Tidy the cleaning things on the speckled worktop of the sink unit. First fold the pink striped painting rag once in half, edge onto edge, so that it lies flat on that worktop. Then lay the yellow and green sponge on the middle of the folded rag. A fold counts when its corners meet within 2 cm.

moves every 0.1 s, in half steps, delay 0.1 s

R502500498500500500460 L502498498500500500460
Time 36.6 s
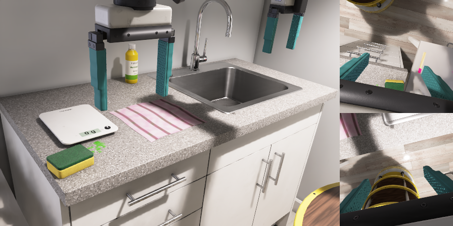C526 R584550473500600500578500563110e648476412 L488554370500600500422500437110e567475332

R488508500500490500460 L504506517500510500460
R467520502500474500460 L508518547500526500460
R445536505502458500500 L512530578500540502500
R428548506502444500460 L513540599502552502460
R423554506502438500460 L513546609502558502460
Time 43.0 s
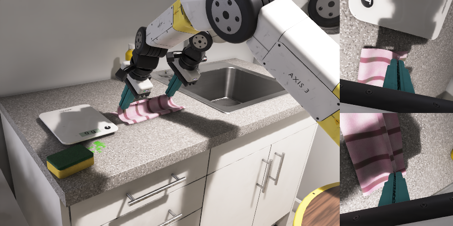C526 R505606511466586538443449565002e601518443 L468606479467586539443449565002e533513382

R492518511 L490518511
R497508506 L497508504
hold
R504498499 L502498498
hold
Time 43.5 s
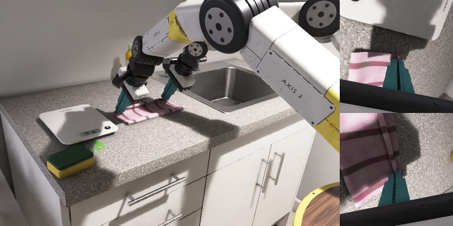C526 R502610515465585540444447564002e598523444 L465610482465585540444447564002e532518385

hold
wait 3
R502498498500500502524 L502498498500500500524
hold
hold
hold
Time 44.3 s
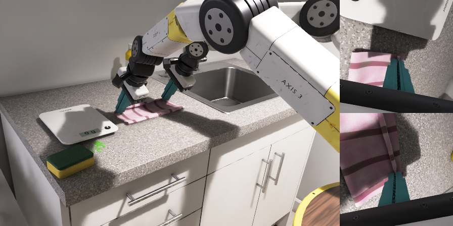C526 R503611514465585539444447564002e598523444 L465610482466585540444447564008e532518385

hold
hold
R497498504 L499498504
R490500513 L490500513
R481502522 L481502524
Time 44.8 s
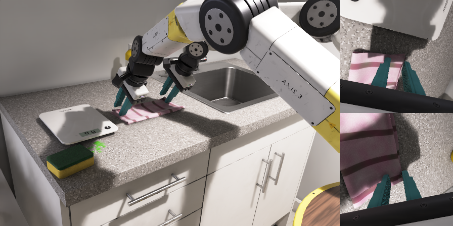C526 R502610515465585540444447564026e598523445 L465610482466585540444447564026e532518385

R476500529 L476498529
R476498529 L476496529
R478494525 L478494525
R485486518 L485488518
R495474507 L495474509
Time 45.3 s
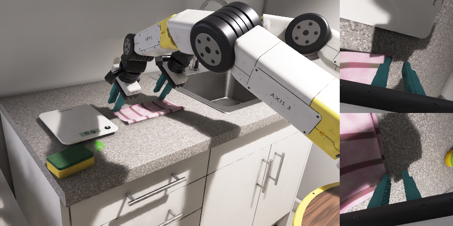C526 R496610523465585539444447564026e592536447 L458610490466585540444448564026e529529391

R502472500 L502470500
hold
L502496498
R502500498
hold
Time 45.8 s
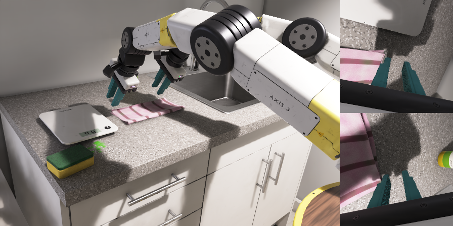C526 R495606524465585539444447564026e591538447 L457606491466585540444447564026e529530392

R511486491 L502486488
R525464481 L498464469
R546440470496500497500 L496448443498498498540
R568428459489500490500 L492446412491496491540
R585430451484500486500 L489456389484496484540
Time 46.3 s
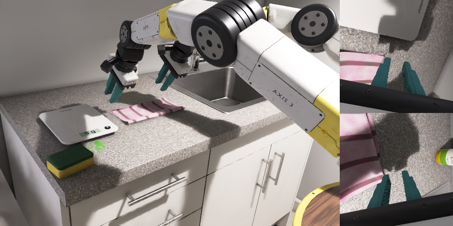C526 R499599520465585539444448564026e597527446 L456600484466585539443448564026e529523386

R594438448482500483500 L488468381482496481540
R602446449480500483500 L489480377482496481540
R608454448480500483500 L489488375482494481540
R612460449480500483500 L489494375480494481526
R614466451480500481500 L489498375480496481500
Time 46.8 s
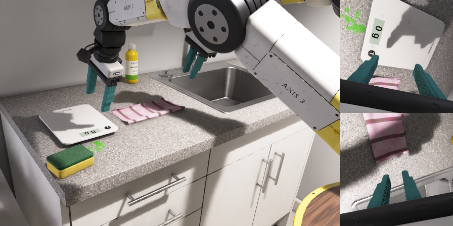C526 R525583507478594525438467571026e614506443 L452592453479595524434468568080e526514371

R616474451480500481500 L487502375482496481500
R618478451480500483500 L489508375482494481500
R613480455480500485500 L490514384482496483500
R598486461482500485500 L492518398484496486500
R579490468486500488500 L495518421487496490500
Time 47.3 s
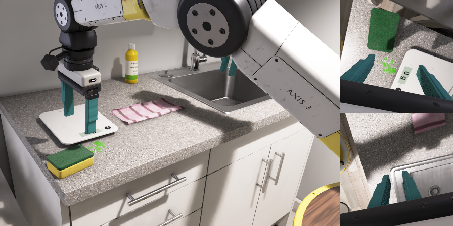C526 R556576494492599508435489575026e632492437 L449594419495600507427491568088e521513359

R560494478489500490500 L495516445491498495500
R538496485493498493500 L499512466
R519498495 L500506484
hold
hold
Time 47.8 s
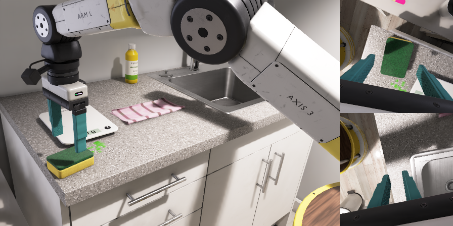C526 R569575489500600500434500575026e638489435 L447598405500600500426500567088e519514355

hold
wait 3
L504498501
R502498498
hold
hold
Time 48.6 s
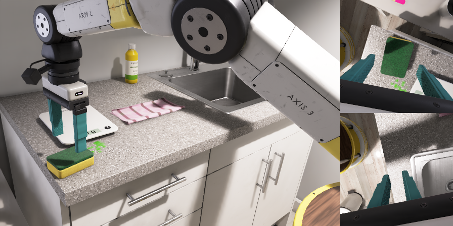C526 R569575489500600500434500575026e638489435 L447598405500600500426500567088e519514355

L502516500
L504536501
L504548501
L504546499500502500500
L502540498
L502530498500500500460
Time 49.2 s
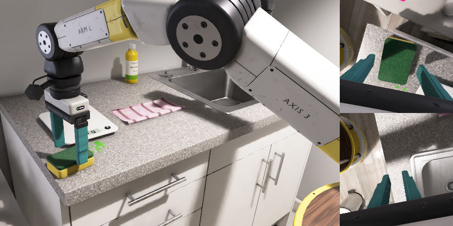C526 R569575489500600500434500575026e638489435 L447608406500600500426500568088e517517356

L502516498500500500460
L502506498500500500460
L502502500
L502502500500500500471
hold
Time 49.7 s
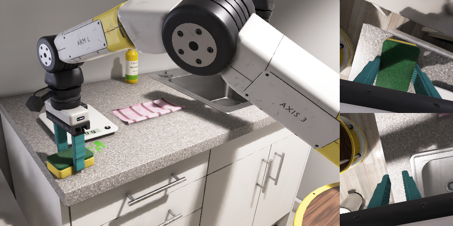C526 R569575489500600500434500575026e638489435 L447613406500600500426500568051e516519356

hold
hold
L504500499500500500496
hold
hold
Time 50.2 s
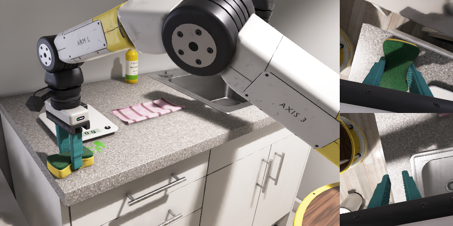C526 R569575489500600500434500575026e638489435 L447613406500600500426500568043e516519356

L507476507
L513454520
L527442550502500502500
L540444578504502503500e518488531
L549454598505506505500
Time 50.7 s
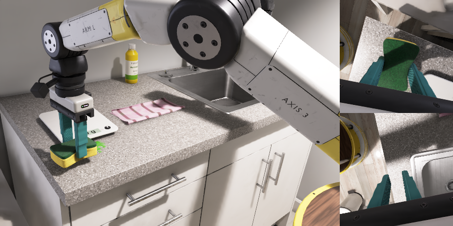C526 R569575489500600500434500575026e638489435 L450605411500600500426500568051e519516359

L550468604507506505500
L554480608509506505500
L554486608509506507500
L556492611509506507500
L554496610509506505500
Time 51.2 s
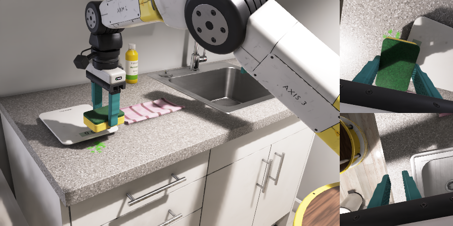C526 R569575489500600500434500575026e638489435 L464597440495600507430491571063e525514370

L554502608507506505500
L554504608507506507500
L554512608509506507500
L550518606509506507500
L546524595
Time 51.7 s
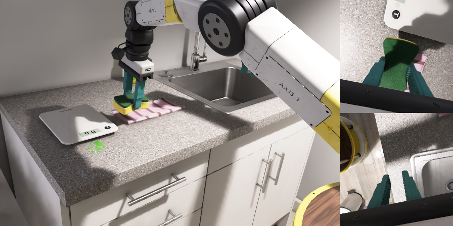C526 R569575489500600500434500575026e638489435 L478598471490598515435482574043e532519386

L543530581
L534536561
L524536544
L515532524
L509524511
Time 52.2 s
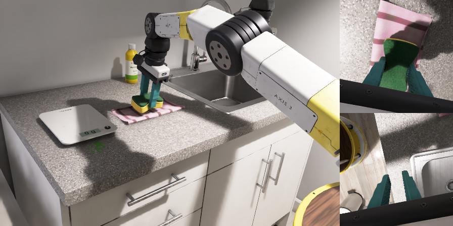C526 R569575489500600500434500575026e638489435 L488607492489598517437480575042e538534403

L504512503
hold
hold
L501500496
hold
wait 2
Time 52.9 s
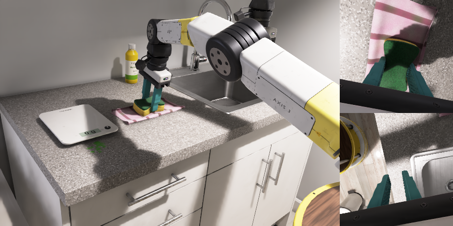C526 R569575489500600500434500575026e638489435 L489611494489598517437480575042e539537404

L501500494
hold
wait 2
L501500496500500500534
hold
hold
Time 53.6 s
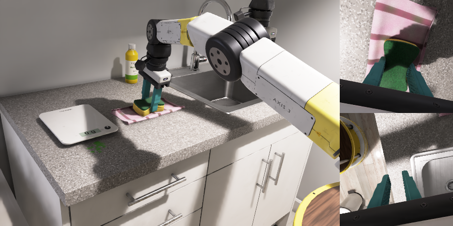C526 R569575489500600500434500575026e638489435 L489611494489598517437480575042e538536404

hold
hold
L503498496
L505486497500500500505
L505460495
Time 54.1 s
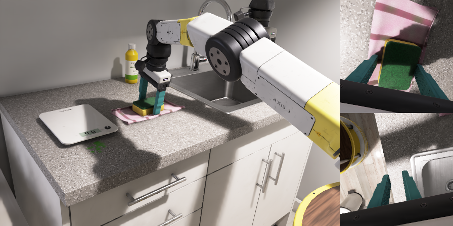C526 R569575489500600500434500575026e638489435 L489611493489598517437480575081e538536404

L508430487
L515408478
L525400465
L535402450
L541414437500500500500
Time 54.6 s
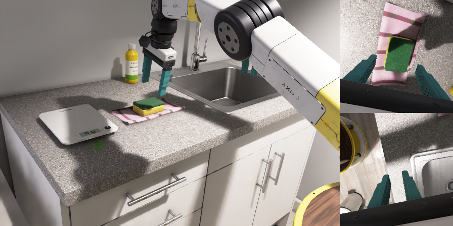C526 R569575489500600500434500575026e638489435 L493589488488598517437479575081e540524399

L543434433
L541456439
L533476452e506458454
L523488467
hold
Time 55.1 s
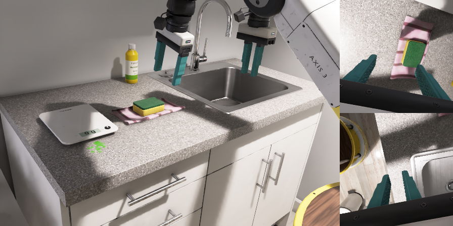C526 R570575489500600500434500575026e638489435 L503576473488598517437479575081e545501381

hold
hold
hold
hold
L502496498
hold
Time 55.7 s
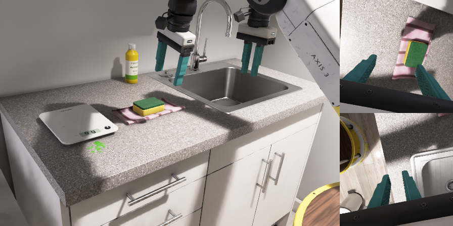C526 R569575489500600500434500575026e638489435 L503576472488598517437480575081e545500379

hold
hold
hold
hold
hold
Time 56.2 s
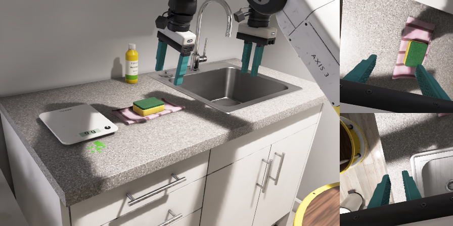C526 R569575489500600500434500575026e638489435 L503576472488598517437480575081e545500379

hold
hold
hold
hold
hold
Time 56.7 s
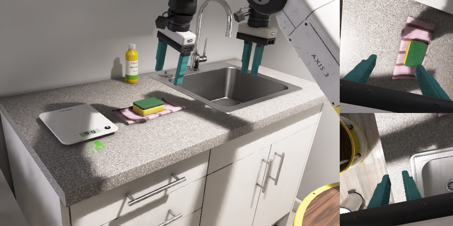C526 R569575489500600500434500575026e638489435 L503576472488598517437480575081e545500379

done
